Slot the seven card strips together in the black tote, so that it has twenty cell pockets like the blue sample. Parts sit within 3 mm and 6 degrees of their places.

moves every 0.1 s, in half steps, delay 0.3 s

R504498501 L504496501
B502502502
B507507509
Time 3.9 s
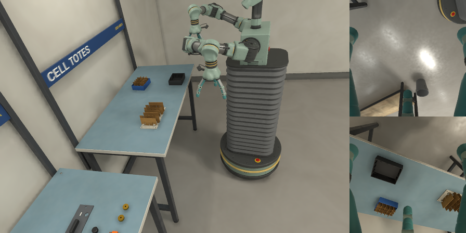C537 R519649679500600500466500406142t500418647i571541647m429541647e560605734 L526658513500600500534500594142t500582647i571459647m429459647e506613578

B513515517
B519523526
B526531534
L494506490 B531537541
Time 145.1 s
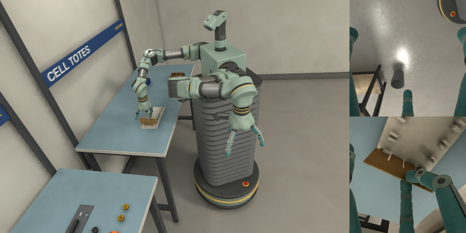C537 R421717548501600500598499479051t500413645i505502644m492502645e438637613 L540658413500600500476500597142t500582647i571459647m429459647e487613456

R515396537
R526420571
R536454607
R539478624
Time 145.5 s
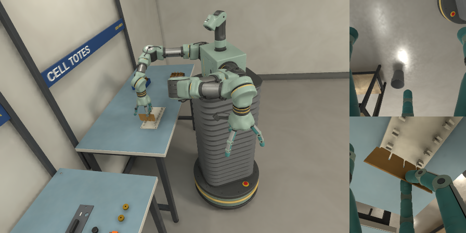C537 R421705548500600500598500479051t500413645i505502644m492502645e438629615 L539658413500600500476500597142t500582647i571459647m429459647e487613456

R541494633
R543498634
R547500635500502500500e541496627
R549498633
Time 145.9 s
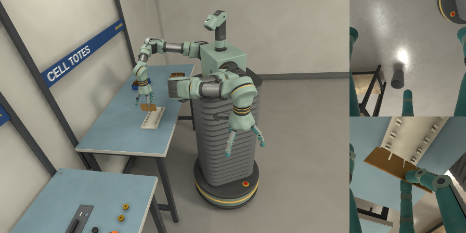C537 R426695562500600500598500479051t500413645i505502644m492502645e441622630 L540658413500600500476500597142t500582647i571459647m429459647e487613456

R551496636
R551498636
R548500637
R549500635501502498500
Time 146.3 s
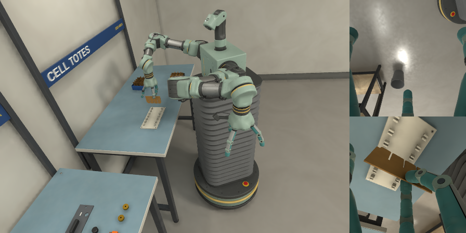C537 R433695584500600500598500478051t500413645i505502644m492502645e448621652 L539658413500600500476500597142t500582647i571459647m429459647e487613456

R549502633
R551500634
R549498635
R549496635
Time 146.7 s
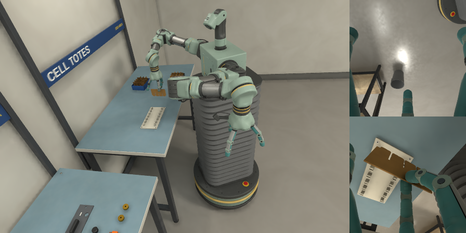C537 R442695610500600500597500477051t500413645i505502644m492502645e465624679 L540658413500600500476500597142t500582647i571459647m429459647e486613456

R546496637
R546496637
R546498637500502500500
R544498636
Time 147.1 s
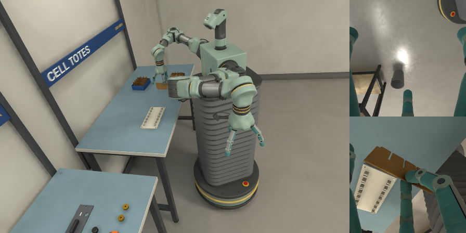C537 R449695630500600499597500477051t500413645i504502644m492502645e481629693 L539658413500600500476500597142t500582647i571459647m429459647e486613456

R544500636e625580527
R546500637
R547500635502502499500
R547498633
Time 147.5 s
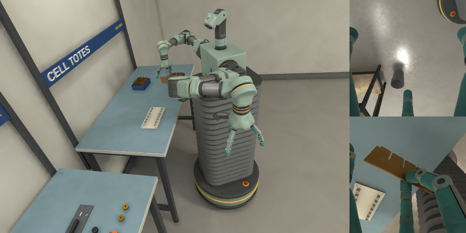C537 R456695653500600499597500476051t500413645i504502644m492502645e505642704 L539658414500600500476500597142t500582647i571459647m429459647e486613456

R542502621e585518500
R536510605
R525522571
R516530540
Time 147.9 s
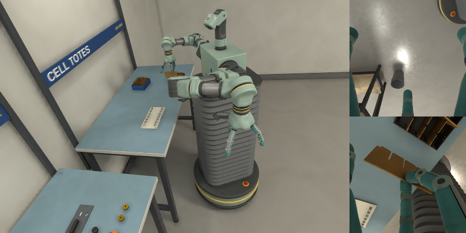C537 R463696675500600498597499476051t500413645i504502644m491502645e525652706 L539658414500600500476500597142t500582647i571459647m429459647e486613456

R508524515
hold
R502502501
hold
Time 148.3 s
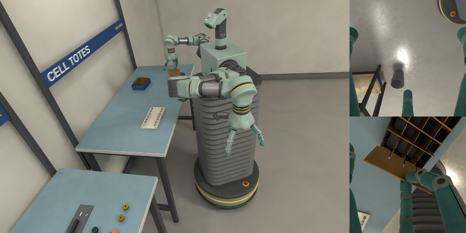C537 R468699689501600499597499475051t500413645i504502644m491502645e535654705 L540658414500600500476500597142t500582647i571459647m429459647e486613456

hold
hold
hold
R503496497
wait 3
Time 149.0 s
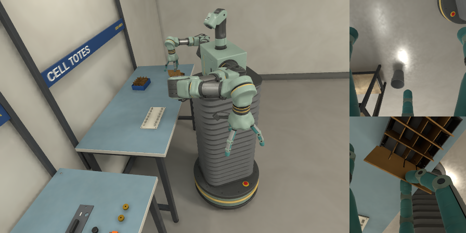C537 R468701689501600499597499475051t500413645i504502644m491502645e536654705 L539658414500600500476500597142t500582647i571459647m429459647e486613456

hold
R502498499498498501500
R504500501
R504500501496496501500
R504500501496496501500
R504500499495496503500
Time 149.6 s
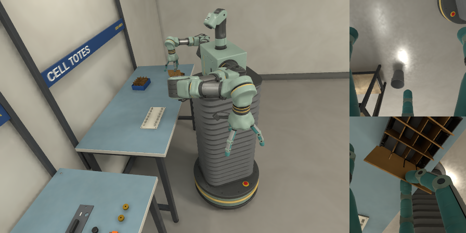C537 R468701689501600499597499476051t500413645i504502644m491502645e536654705 L539658414500600500476500597142t500582647i571459647m429459647e486613456

R504500499497496503500
R504500499497496503500
R504502499497496503500
R504512501498496501500
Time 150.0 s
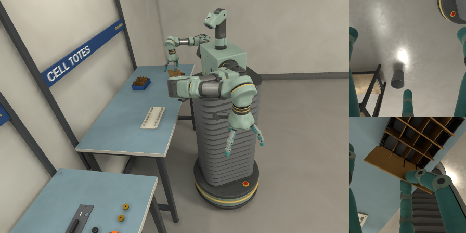C537 R469701689500600497597499478051t500413645i504502644m491502645e537655705 L539658414500600500476500597142t500582647i571459647m429459647e486613456

R504524501e503516497
R502532501
R502534501
R502524501
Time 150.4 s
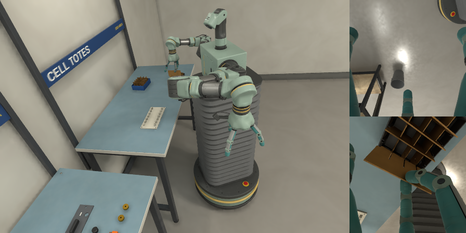C537 R469703689498600495598500480051t500413645i504502644m491502645e538656705 L539658414500600500476500597142t500582647i571459647m429459647e486613456

hold
hold
hold
hold
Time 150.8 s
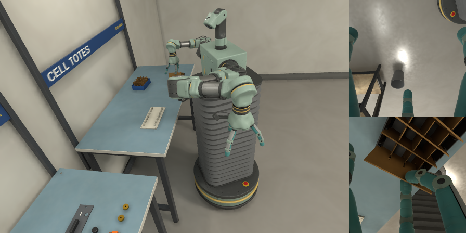C537 R469708689499600495598500481051t500413645i504502644m491502645e539658704 L539658414500600500476500597142t500582647i571459647m429459647e486613456

R502504499
R502510499
R502520499
R502528499
R502534499e499520496
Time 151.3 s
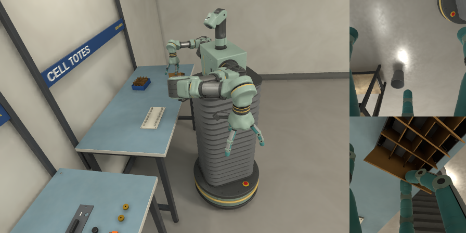C537 R469709689499600495598500481051t500413645i504502644m491502645e539659704 L539658414500600500476500597142t500582647i571459647m429459647e486613456

R502536501
R500524500
R502512501
hold
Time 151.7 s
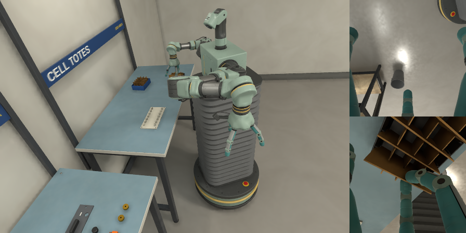C537 R469713689499600495598500481051t500413645i504502644m491502645e539660704 L539658414500600500476500597142t500582647i571459647m429459647e486613456

hold
hold
Ri505503501m496503500
Ri504503500
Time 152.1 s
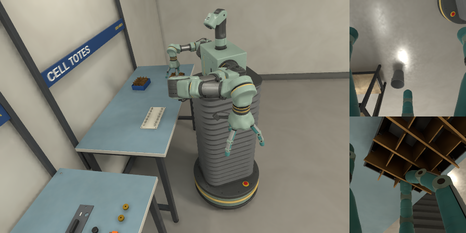C537 R469717689499600495598500481051t500413645i504502644m491502645e539662703 L539658414500600500476500597142t500582647i571459647m429459647e486613456

Ri504502500m496502500
Ri505503501m495502500
Ri504502502m498502501
Ri503502502m500502501
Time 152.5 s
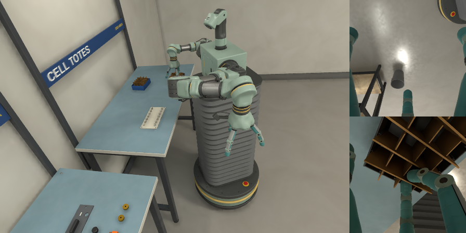C537 R469717689499600495598500481055t500413645i507504644m489504644e539662703 L539658414500600500476500597142t500582647i571459647m429459647e486613456

Rm502502502
Ri501500502m502501501
hold
hold
Ri502500502
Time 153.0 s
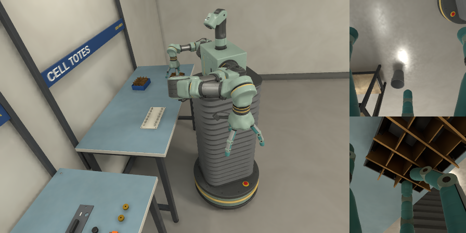C537 R469717689499600495598500481060t500413645i511506646m487507646e539662703 L539658414500600500476500597142t500582647i571459647m429459647e486613456

Ri502501502
Ri503501501
Ri503502500
R502488501i504502500
R502468501i504503500
R500438494i503502499
R496408484i499500499e478466511
R490398460i498498500
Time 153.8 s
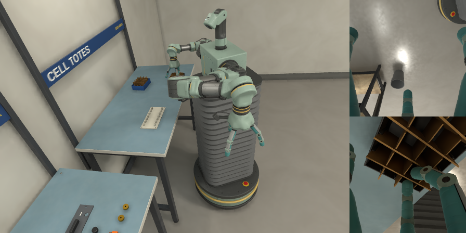C537 R469716689499600495598500481061t500413645i513507647m488507646e539662703 L539658414500600500476500597142t500582647i571459647m429459647e486613456

R481408433i497498500
R472432405
R465456389e410476503
R462472380
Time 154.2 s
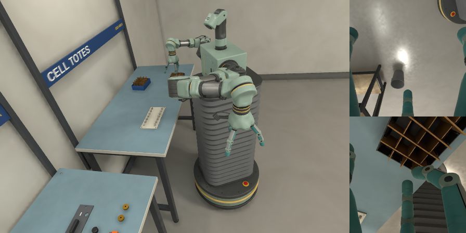C537 R467701684498600495598501481061t500413645i513507647m488507646e535656705 L540658414500600500476500597142t500582647i571459647m429459647e486613456

R458478377
R460480378
R462480378
R464478379
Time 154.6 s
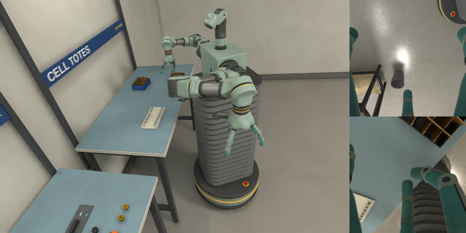C537 R461695668499600495598500481060t500413645i512507646m488507646e524653706 L539658414500600500476500597142t500582647i571459647m429459647e486613456

R465480377
R466480379
R467484385
R470486403
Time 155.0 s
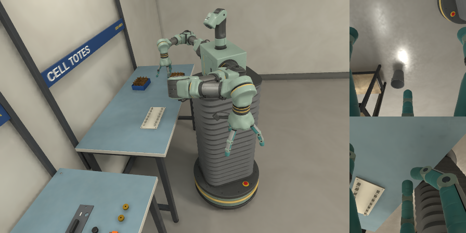C537 R454692647499600496598500481060t500413645i512507646m488507646e504641703 L539658414500600500476500597142t500582647i571459647m429459647e486613456

R478490428
R487492455
R494494478
hold
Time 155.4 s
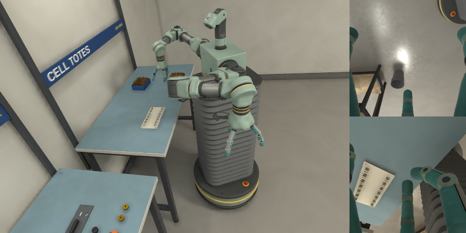C537 R449690629499600496598500481060t500413645i512507646m488507646e485627695 L539658413500600500476500597142t500582647i571459647m429459647e486613456

hold
R502498501
hold
hold
